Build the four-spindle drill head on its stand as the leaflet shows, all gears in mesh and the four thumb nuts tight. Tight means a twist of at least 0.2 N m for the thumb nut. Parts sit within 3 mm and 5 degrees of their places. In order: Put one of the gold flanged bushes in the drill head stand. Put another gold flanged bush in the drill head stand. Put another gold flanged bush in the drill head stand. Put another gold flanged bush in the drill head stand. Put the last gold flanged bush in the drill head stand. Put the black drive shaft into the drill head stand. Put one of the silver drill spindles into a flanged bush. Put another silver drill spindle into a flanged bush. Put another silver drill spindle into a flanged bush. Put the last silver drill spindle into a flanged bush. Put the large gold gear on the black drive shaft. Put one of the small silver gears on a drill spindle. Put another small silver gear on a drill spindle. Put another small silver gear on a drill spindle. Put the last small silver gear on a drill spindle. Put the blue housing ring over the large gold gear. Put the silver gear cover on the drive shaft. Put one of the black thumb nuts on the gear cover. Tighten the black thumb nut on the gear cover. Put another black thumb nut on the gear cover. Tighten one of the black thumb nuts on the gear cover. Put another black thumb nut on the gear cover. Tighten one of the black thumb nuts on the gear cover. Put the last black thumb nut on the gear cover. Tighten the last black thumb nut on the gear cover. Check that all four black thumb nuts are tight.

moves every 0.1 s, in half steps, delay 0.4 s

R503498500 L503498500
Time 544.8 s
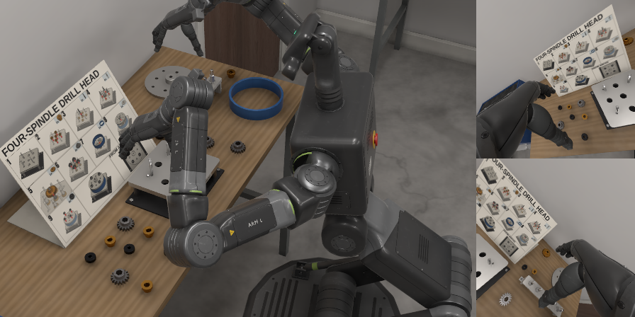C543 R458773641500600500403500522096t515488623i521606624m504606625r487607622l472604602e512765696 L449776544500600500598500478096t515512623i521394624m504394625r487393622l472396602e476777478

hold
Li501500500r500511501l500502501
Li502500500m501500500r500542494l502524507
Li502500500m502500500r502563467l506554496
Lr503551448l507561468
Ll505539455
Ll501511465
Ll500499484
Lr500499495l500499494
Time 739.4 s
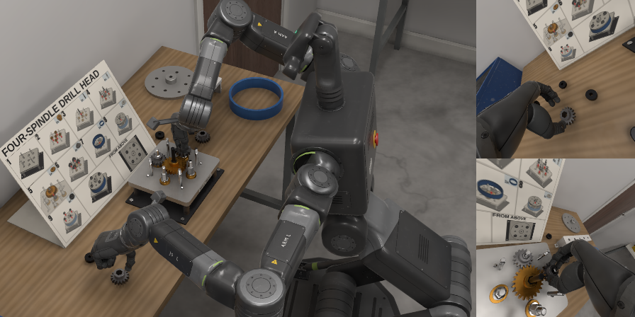C543 R460821600500600501468499595018t515530624i524562625m506564625r490543556l478542551e492754648 L426836511500600499596500472040t515480624i524426625m507426625r490460566l479461560e509788453

hold
hold
L503504500
L503514500
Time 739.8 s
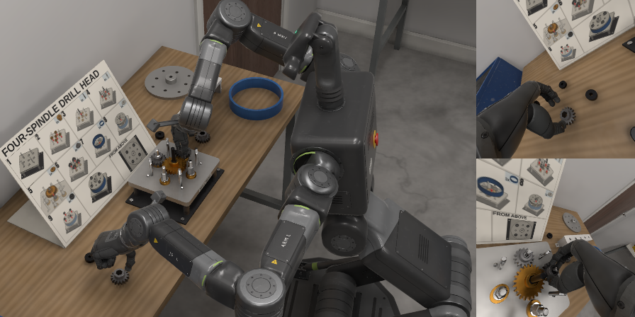C543 R460823600500600501468499595018t515530624i524562625m506564625r490543556l478542551e491755648 L426836512500600499596500472040t515480624i524426625m507426625r490460566l479461560e509788453

L503522500
L504524502
L506520500
L506514500
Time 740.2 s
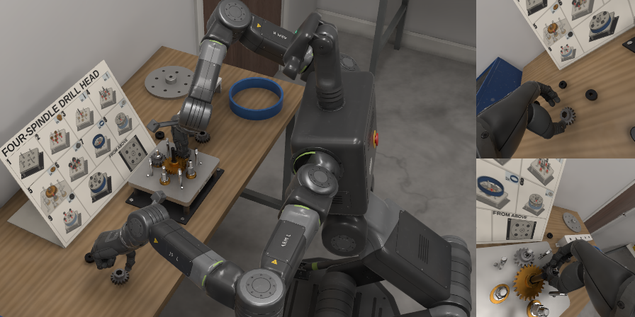C543 R460823600500600501468499595018t514530624i524562625m506564625r490543556l478542551e491755648 L426836511500600499596500472040t515480624i524426625m507426625r490460566l479461560e509788453

L503508500
L501504502
hold
L503498503
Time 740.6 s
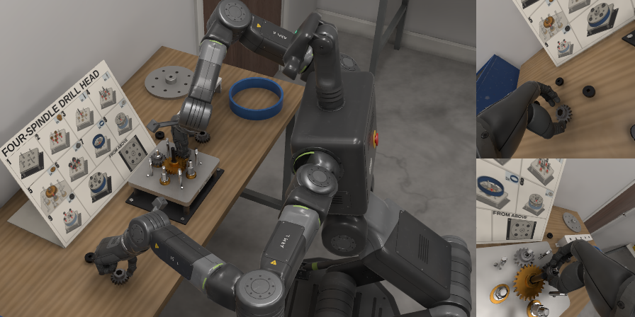C543 R460823600500600501468499595018t514530624i524562625m506564625r490543556l478542551e491755647 L426841511500600499596500472040t515480624i524426625m507426625r490460566l479461560e510789453

hold
hold
hold
hold
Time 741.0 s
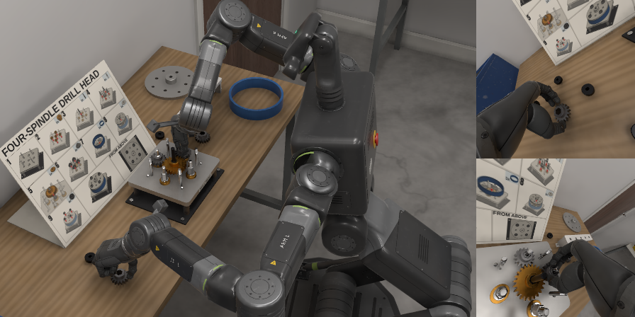C543 R460823600500600501468499595018t514530624i524562625m506564625r490543556l478542551e491755647 L426843511500600499596500472040t515480624i524426625m507426625r490460566l479461560e510789453

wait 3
R503500503
R503504503t501513496i499493498m500494498
Rt500504499i500498499m500498499
Rt500499500i500501500m500501500
Rt500499500i500502500
Rt500499500i500502500m500502500
R503498500t500498500i500502500m500503500
Rt500496500i500504500m500504500
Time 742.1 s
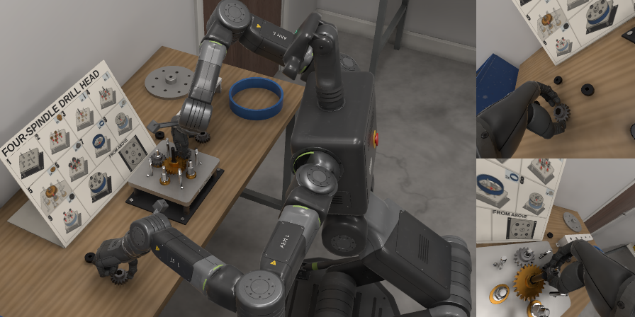C543 R460824600500600500468499595019t514529624i524562625m506564625r490543556l478542551e491755648 L426843511500600499596500472040t515480624i524426625m507426625r490460566l479461560e510789453

Ri500504500r500500501
Rt501498500r500497503l500499501
Ri500502500r500498506l501498505
Rr500499504l500498504
Rr500500503l501498506
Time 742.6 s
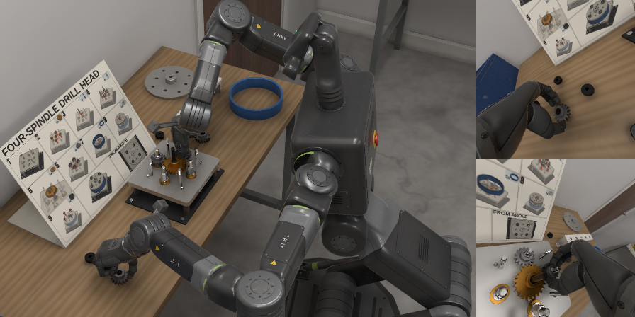C543 R460824600500600501468499595028t514525624i524567625m506568625r490543556l478542551e491755647 L426843511500600499596500472040t515480624i524426625m507426625r490460566l479461560e510789453

Rr500500502
Rl501499504
Rr500500502l500500502
Rr500500502 L501498502
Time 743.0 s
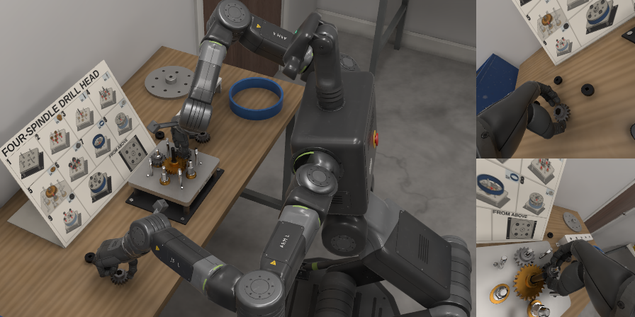C543 R460824600500600501468499595030t515524624i524569625m506569625r490541561l478540555e491755647 L426843511500600499596500472040t515480624i524426625m507426625r490460566l479461560e510789453

Rr500500502 L501502502
Rr500500502 L501504502
hold
hold
Lt500497500i500503500m500503500
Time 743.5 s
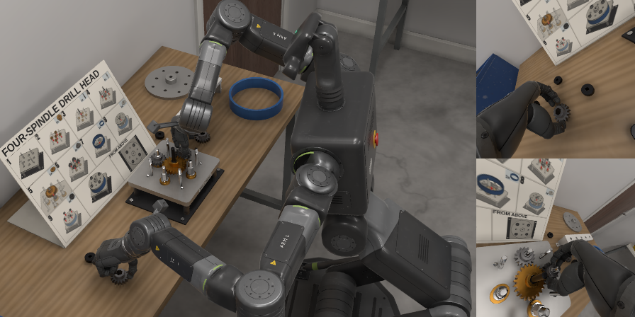C543 R460824600500600501468499595031t515524624i524570625m506569625r490540564l479539559e491755647 L426843511500600499596500472040t515480624i524426625m507426625r490460566l479461560e509789453

Lt500495500i500505500m500505500
Lt500495500i500505500m500505500
Lt500495500i500505500m500501500
L503498500t500496500i500505500
Lt500496500i500505500
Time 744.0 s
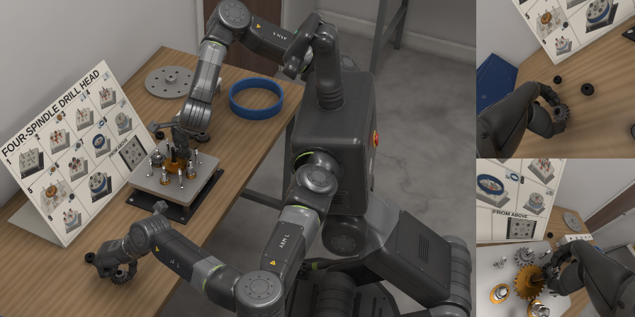C543 R460824600500600501468499595031t515524624i524570625m506569625r490540566l479539559e491755647 L426844511500600499596500472037t515479624i524427625m507427626r490460566l479461560e509789453

Lt500501500i500505500
L501498502t500494499i499503499m500504499
Lt501487497i499506498m500507498r500500497l500500498
Lt502480494i498508497m499510497l501500497
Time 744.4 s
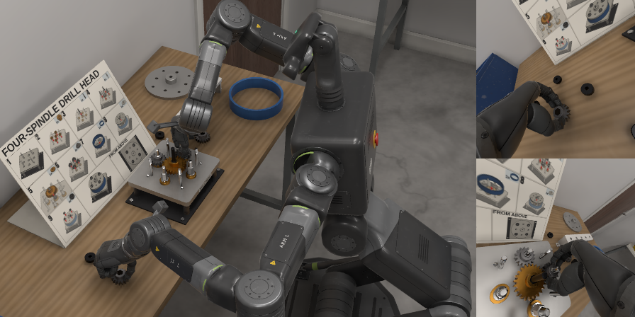C543 R460824600500600501468499595031t515524624i524570625m506569625r490540566l479539559e491755647 L426844511500600499596500472028t515474625i524433626m507430626r490460566l479461560e509789453

Lr500500497
Lr500500497l501499497
hold
Lt501488496i499507498m500504498r500500497l500500498
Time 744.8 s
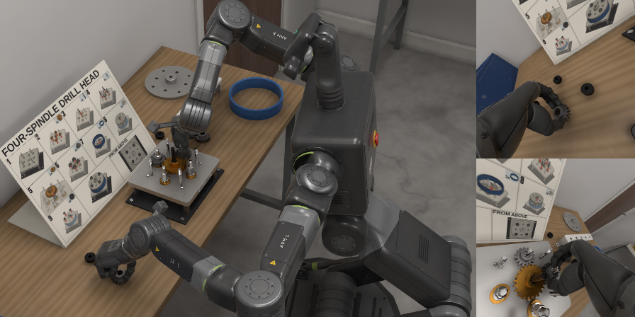C543 R460824600500600501468499595031t515524624i524570625m506569625r490540566l479539559e491755647 L426844511500600499596500472026t515473625i524433626m507433625r490460564l479461558e509789453

L503498500r500499497l500500498
Ll500500498
Lr500499498l500499498
hold
Lr500499498l500499498
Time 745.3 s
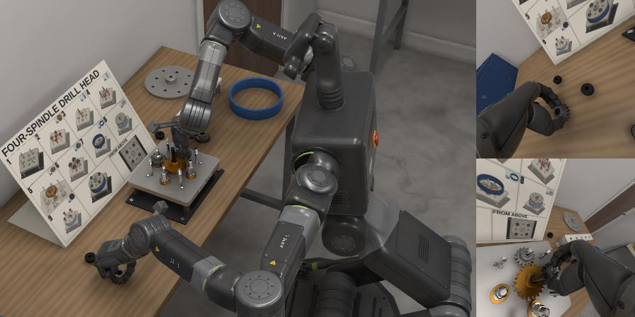C543 R460824600500600501468499595031t515524624i524570625m506569625r490540566l479539559e491755647 L426844511500600499596500472026t515473624i524432626m506433625r490460560l479460555e509789453

hold
hold
Lt501488497r499499499l500499499
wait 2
Lm500504499r500499501l500500501
Lt500494499i500504499m500502500r500501504l501502502
Lt500501500i500500499m500499500r500502508l501501504
